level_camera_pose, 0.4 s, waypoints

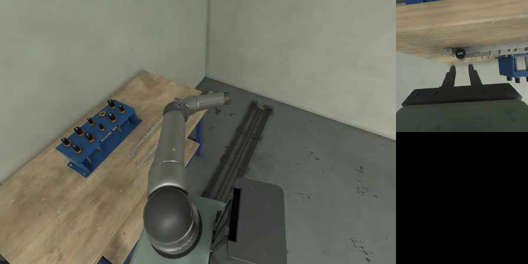R -27 763 809, -77 47 43, -49 -1 -87, 30. Base. Camera 828, 0 80 60, 100 0 0
R493691452423547543451499413030 B500500500

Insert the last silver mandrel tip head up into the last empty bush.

R492700453423547543452500412030
